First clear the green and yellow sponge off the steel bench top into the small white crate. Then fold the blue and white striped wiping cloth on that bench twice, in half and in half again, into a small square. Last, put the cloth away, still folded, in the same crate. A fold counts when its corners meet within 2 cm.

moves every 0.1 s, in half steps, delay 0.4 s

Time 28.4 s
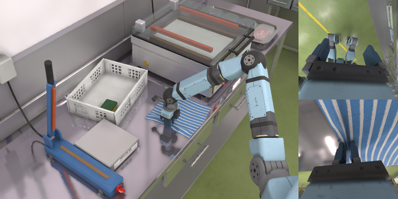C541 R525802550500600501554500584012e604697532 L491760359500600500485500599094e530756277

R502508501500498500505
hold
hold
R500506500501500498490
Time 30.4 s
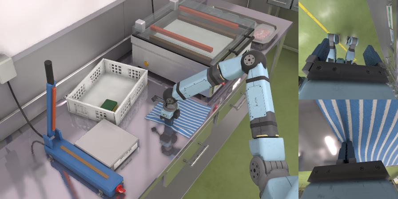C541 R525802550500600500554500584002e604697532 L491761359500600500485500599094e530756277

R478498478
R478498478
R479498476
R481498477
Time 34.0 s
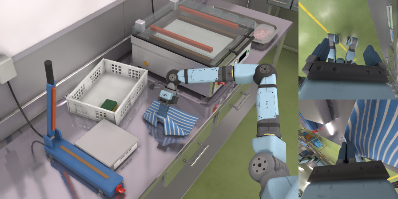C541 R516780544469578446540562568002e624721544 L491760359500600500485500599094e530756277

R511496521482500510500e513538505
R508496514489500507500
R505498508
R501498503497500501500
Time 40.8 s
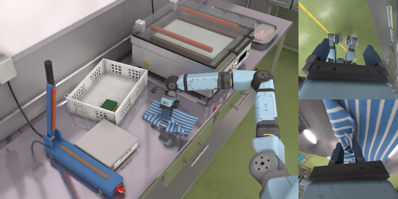C541 R521794554485596475550529581028e625732547 L491761359500600500485500599094e530756277

R497490493502534492503
R495490492502532492500
R496494491502532489503
R496496488502534489500
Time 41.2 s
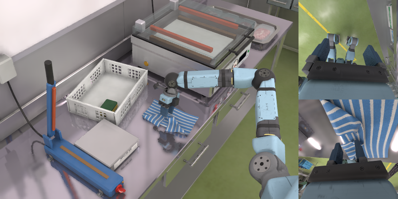C541 R522789554487597481566523571035e625729546 L491761359500600500485500599094e530756277

R496496488502534492503
R496496488502532492500
R496498488502532492500
R494500490502532492500
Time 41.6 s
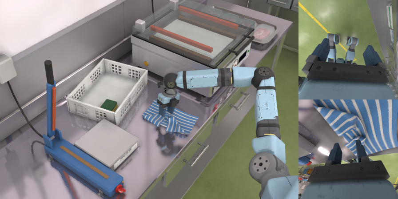C541 R521787552490598485584516552041e624726545 L491761359500600500485500599094e530756277

R494500490502534492504
R496502488503534495500
R496502488502534497500
R496504488502534497500
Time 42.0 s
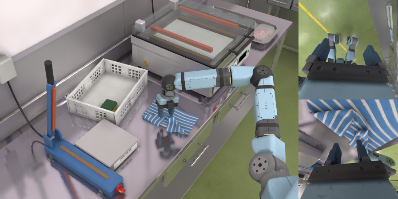C541 R520787549493599490595510529044e622724545 L491761359500600500485500599094e530756277

R496506488502534497503
R496508488503532495500
R496508488503532495500
R494510487504534498500
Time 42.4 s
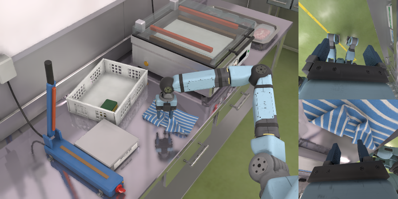C541 R519787547495600493600505503048e619723545 L491760359500600500485500599094e530756277

R494512487504534498503
R496514488502534497500
R494514487502532497500
R494512490502526497500
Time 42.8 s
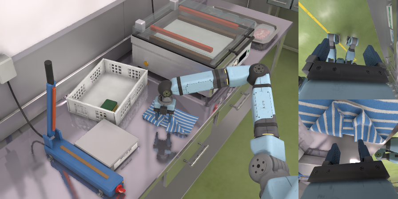C541 R518789544497600497597502477051e617721544 L491761359500600500485500599094e530756277

R497510493501520498500
hold
R499500497500502500504
hold
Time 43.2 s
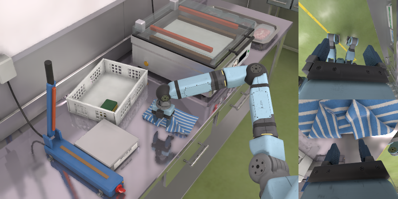C541 R516792541499600499588500453054e614721544 L491761359500600500485500599094e530756277

hold
hold
R500500500500500500497
hold
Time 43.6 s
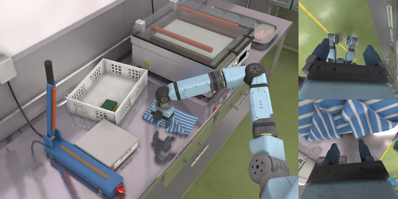C541 R516793540500600500585500447054e613721544 L491761359500600500485500599094e530756277

hold
R502506501
R502512501500502500500
R500520500500504500500
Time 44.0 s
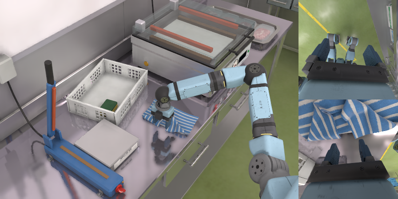C541 R516793540500600500585500447055e613721544 L491761359500600500485500599094e530756277

R502526501500506500500
R502526501
R500524500
R500520500
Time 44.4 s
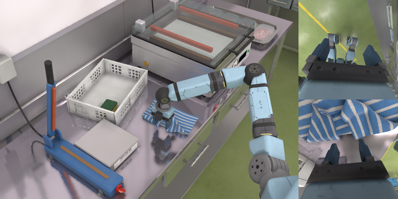C541 R516794540499600500584500446055e613721545 L491761359500600500485500599094e530756277

R500514500
R500506500
R500502500
hold
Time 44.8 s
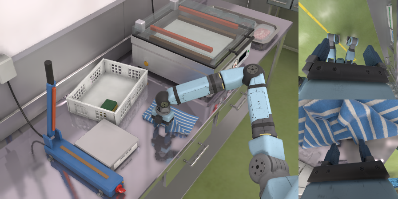C541 R516800540500600500583500444055e612723545 L491761359500600500485500599094e530756277

hold
hold
R500502500
R500504500
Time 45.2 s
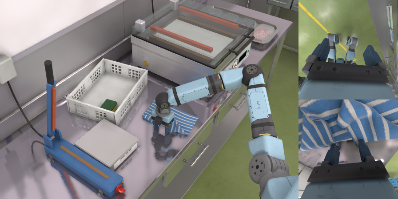C541 R516802540500600500583500444055e611723545 L491761359500600500485500599094e530756277

R500504500
R500504500
R500506500
hold
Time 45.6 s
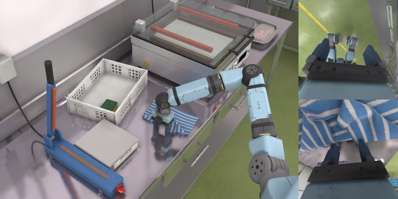C541 R516802540500600500583500444055e611723545 L491761359500600500485500599094e530756277

hold
R500504500
hold
hold
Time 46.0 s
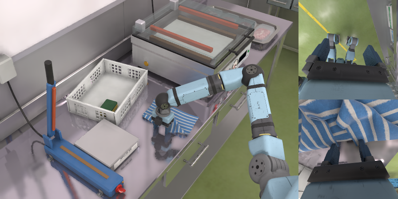C541 R516802540500600500583500444055e611723545 L491760359500600500485500599094e530756277

R499504497
R496504495
R493506491500500500504
R493506489
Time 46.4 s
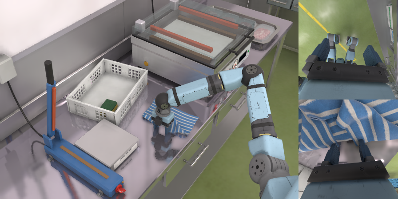C541 R516802540500600500583500444055e611723545 L491761359500600500485500599094e530756277

R492504486500500500509
R491506483
R490506482500500500507
R490506482
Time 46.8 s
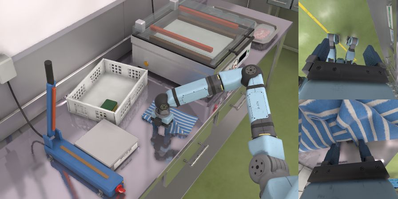C541 R515802539500600500583500444055e610724545 L491760359500600500485500599094e530756277

R491504483499500502508
R491504483
R491506483499500502507
R490506485
